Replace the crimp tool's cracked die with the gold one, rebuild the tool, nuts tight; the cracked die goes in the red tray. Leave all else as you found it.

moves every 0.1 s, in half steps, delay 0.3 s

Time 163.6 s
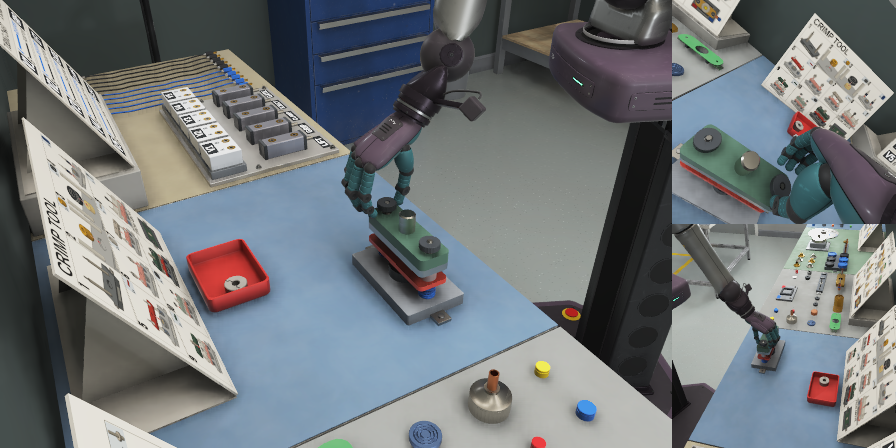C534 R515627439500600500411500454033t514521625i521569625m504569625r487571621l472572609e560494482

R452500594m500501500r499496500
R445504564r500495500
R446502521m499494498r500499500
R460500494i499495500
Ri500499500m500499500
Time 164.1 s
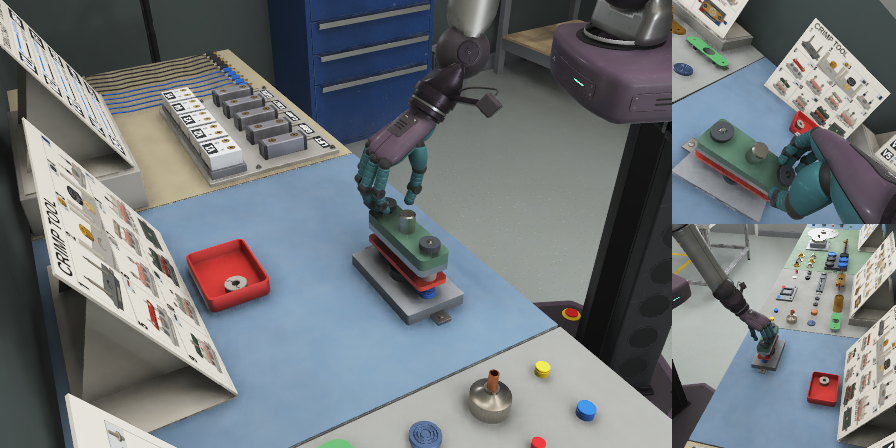C534 R516627446499600500411500454034t515524624i521572626m504575627r487571622l472572609e558493490

hold
Rm500501500
hold
hold
R518498465
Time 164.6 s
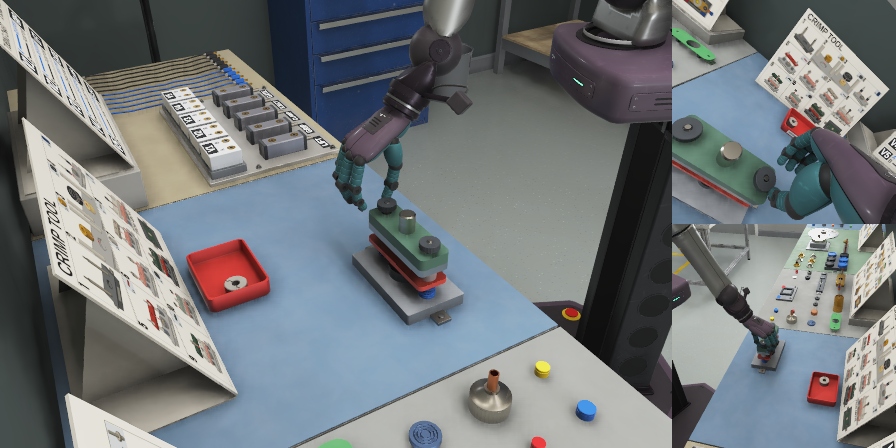C534 R508627449500600500411500455031t515524625i521570625m504569625r487570622l472572609e556495491

R539498433e517498440
R570498420t501500500e528494431
R585498436e528490448
R556498491t506507499e515492489
R515500546t501502500e495496536
R473500584e478500572
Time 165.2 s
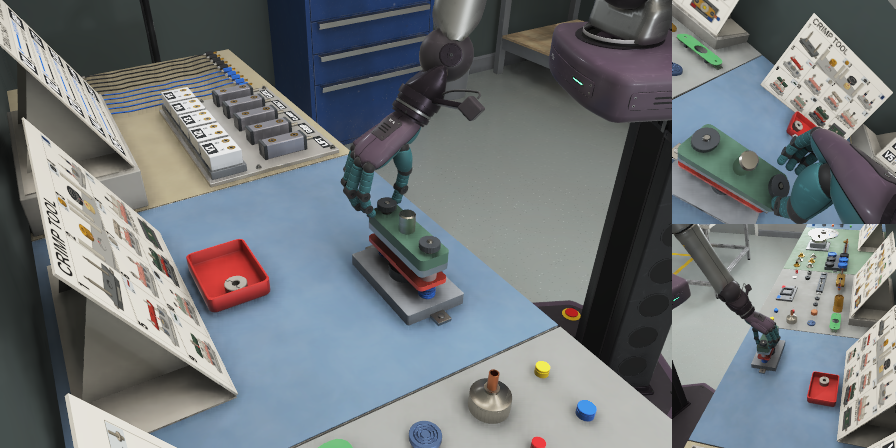C534 R515627439500600500411500455034t513521625i521570625m504570625r487570622l472572609e560494482

R454502593e473506581
R447504562m500497500r500495499e476510554
R448502515m500494499r500499500e483512509
R478500459i499495499m500498500e501508455
R514498421i500499500
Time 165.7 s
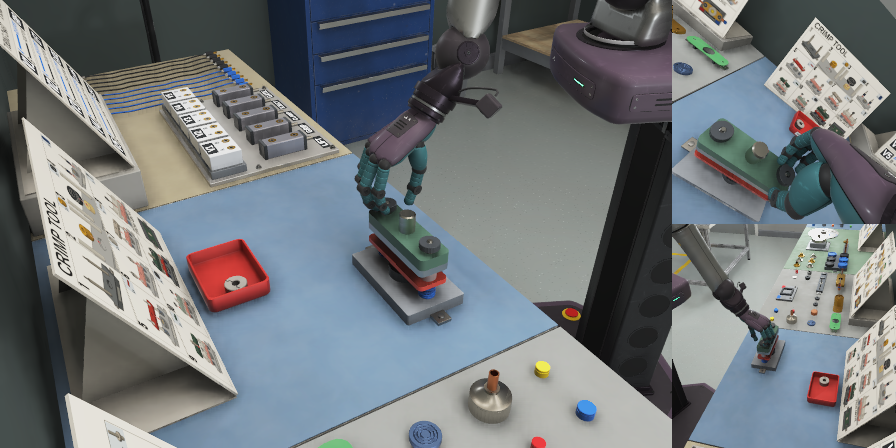C534 R516627446499600500411500454035t515524625i522573626m504575626r487571622l472572609e558494490

R560498419
R579496439m500501500
R555498496t504506499
R514498547t501501500
R473500584
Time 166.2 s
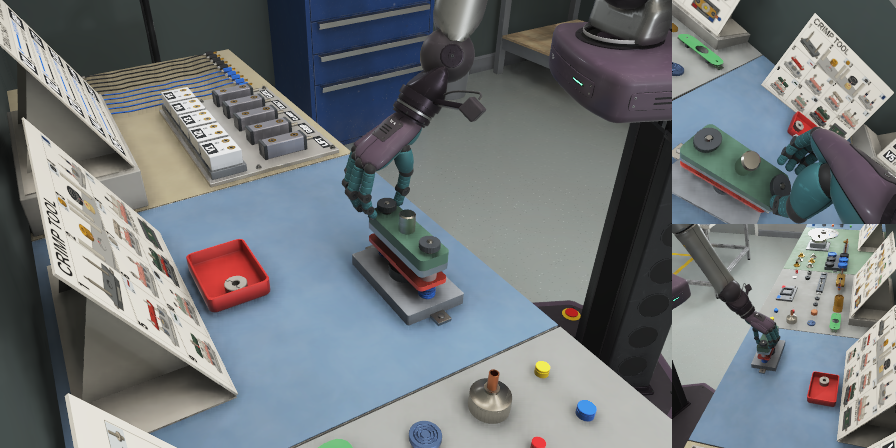C534 R515627439500600500411500454033t514522625i521570625m504569625r487570622l472572609e560494481

R452502594
R447504562m500497499r500495499
R448500515m500494499r500499500
R478500456i499495499m500498500
R516498420i500499500
